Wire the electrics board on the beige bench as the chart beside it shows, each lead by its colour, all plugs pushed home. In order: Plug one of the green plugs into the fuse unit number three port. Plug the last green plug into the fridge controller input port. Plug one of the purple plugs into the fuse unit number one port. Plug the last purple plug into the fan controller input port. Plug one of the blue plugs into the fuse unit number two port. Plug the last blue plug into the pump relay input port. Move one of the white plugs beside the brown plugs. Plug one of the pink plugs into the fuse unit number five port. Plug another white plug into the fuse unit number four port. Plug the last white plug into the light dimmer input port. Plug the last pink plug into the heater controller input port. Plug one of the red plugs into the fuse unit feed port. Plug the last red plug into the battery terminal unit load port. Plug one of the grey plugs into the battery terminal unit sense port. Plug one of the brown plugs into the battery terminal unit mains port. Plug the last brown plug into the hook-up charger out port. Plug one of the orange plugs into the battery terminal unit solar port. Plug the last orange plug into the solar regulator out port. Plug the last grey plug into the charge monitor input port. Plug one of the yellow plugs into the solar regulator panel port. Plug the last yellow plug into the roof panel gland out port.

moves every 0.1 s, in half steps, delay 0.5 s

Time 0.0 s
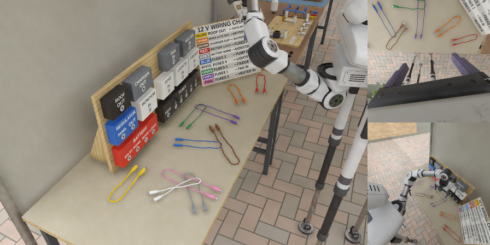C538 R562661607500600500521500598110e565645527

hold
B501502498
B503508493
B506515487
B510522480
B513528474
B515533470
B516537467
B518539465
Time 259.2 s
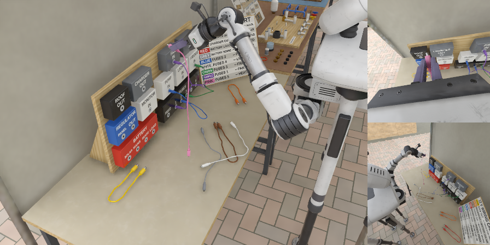C538 R483629515419550530534500594012e571661444

R544498555502508503500
R544496555501508502500e481500512
R544498555501510502500e460510517
R542500553502510503500
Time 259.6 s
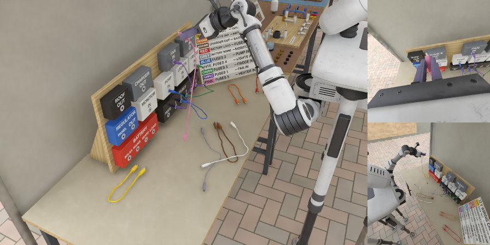C538 R492623522418546534538500592012e573658445

R541500552502508503500
R544498552500508503500e479492518
R544498555500508503500e459500528
R540496553502508503500
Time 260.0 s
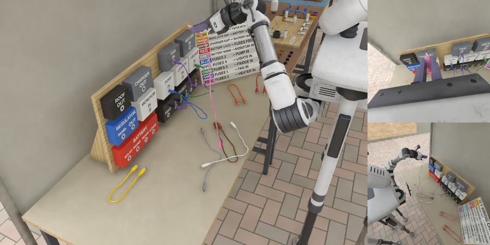C538 R502622534419544540544500590012e571657446

R541496552502508503500
R546492551502508503500e480484527
R545494554501508502500e460492540
R541498554501508502500
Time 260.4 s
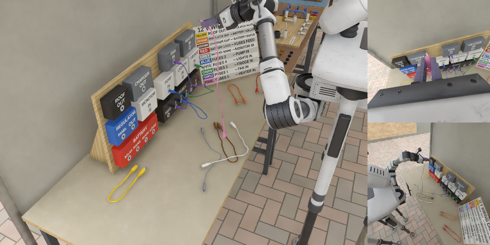C538 R512622545421541545549500587012e566657450

R544498555501510502500
R547498552501512502500e488480527
R545500554501512502500
R539502556501512502500e479486536
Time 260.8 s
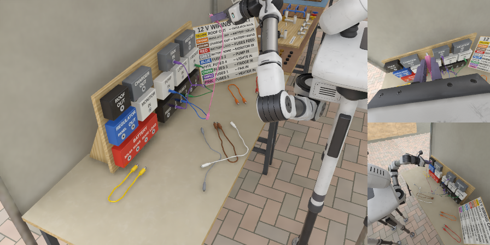C538 R521621556423538550554500584012e561655455

R538502557501512502500e464496549
R539502556501512502500e458498557
R542502556501510502500e458496564
R542502559501510502500e464494565
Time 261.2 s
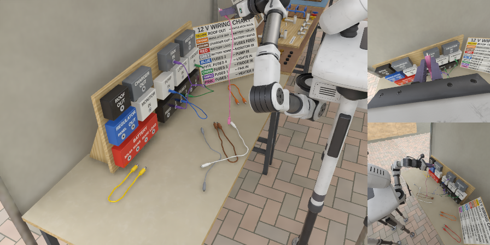C538 R531620568426537556560500580012e556651462

R540502560503512500500e464496569
R540502557501512502500e467498570
R541504554500510500500e470500573
R540510553500508500500
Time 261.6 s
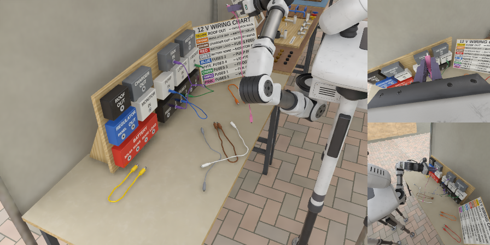C538 R539621580431536563567500574012e550649472

R538518554499506498500e487492562
R533530548495502496500e484498569
R528542541492500493500
R516554528490496490500
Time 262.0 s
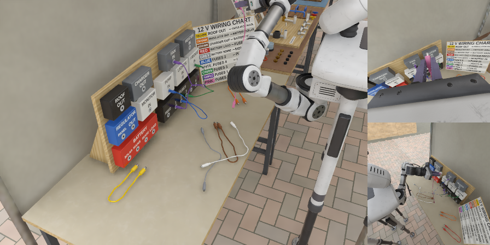C538 R548621592436535568573500569012e542648487

R505562514488494487500e496498518
R495568506486492485500
R490570507485492486500
R486568508486492488500
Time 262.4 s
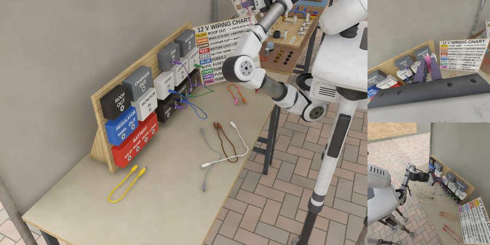C538 R556626603439538569575500566012e539647502

R483562510489492488500e491514512
R480562513492492489500
R476564515492492489500
R475564514490492490500
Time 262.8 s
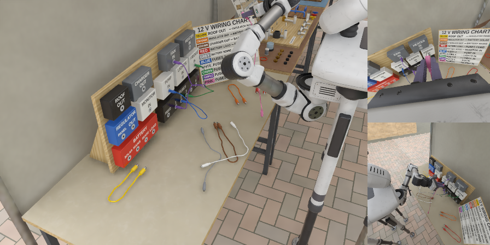C538 R557640606439549562571500570012e538646506

R475562514490492490500
R478562514492492489500
R478558514493492490500e488520517
R483548510494494492500
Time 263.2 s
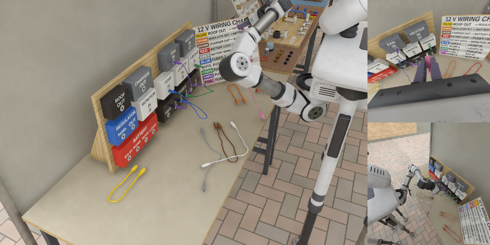C538 R552656609441560553566500575012e536649509

R486534508495496494500
R492518503498498497500
hold
hold
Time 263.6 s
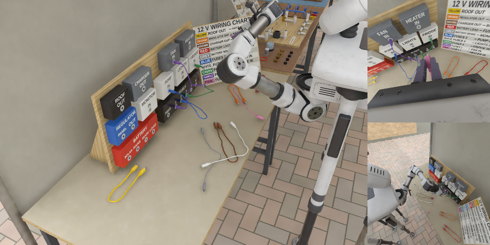C538 R548668612442567546562500578012e535651511

hold
hold
hold
R495508506499498498500
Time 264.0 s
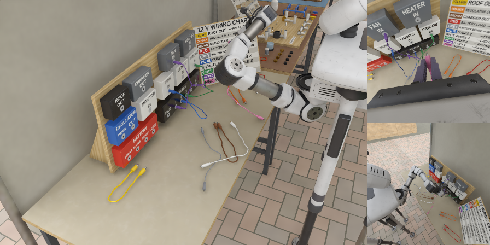C538 R545674613443571543560500580012e533654513

R485518514496496498500
R473530520496496498500
R466536525496496498500e491516522
R467540530495494496500e480538537
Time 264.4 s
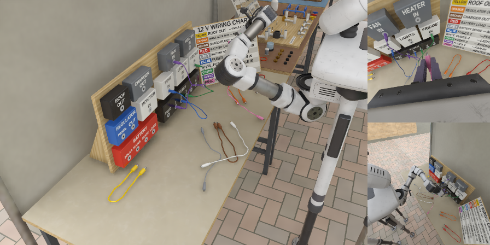C538 R545674613443571543560500580012e533654513

R470542530493494498500e481542544
R468542531493494498500
R467540530493494498500
R473542530494494499500
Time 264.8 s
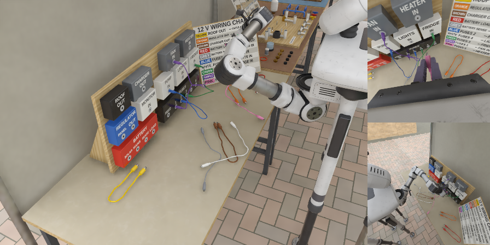C538 R541679617443572539558501581012e533655515

R480546530494494499500
R487548530492496499500
R494548529490496500500
R497548530488496501500e503518548
